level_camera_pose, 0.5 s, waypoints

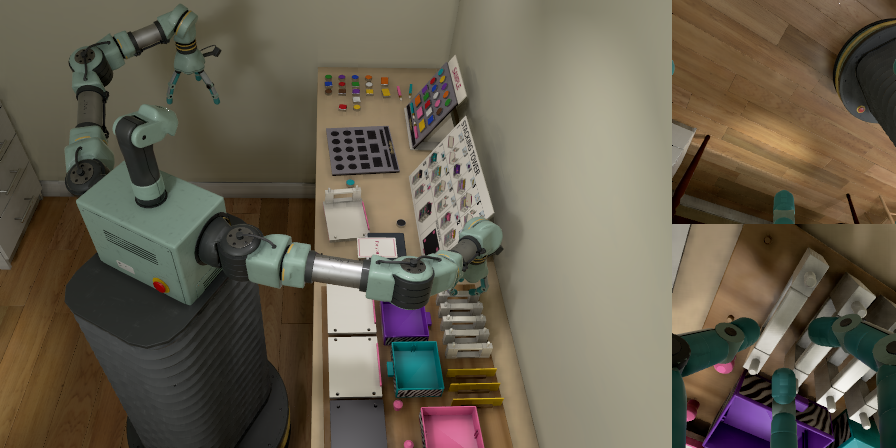R 374 1295 957, -1 100 9, 3 9 -100, 37, tips 0 -27 146, 23 13 146, -23 13 146. L -414 1083 1533, 0 100 0, 88 0 -48, 142, tips 0 82 147, 71 -41 147, -71 -41 147. Base. Camera 1391, 2 74 67, 100 -2 0
R593824489499600509503509400037t500500500i500500500m500500500 L396771633500600500588500452142t500500500i500500500m500500500 B500500500

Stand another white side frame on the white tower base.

R593833490500600508504508400038t500499500m500501499
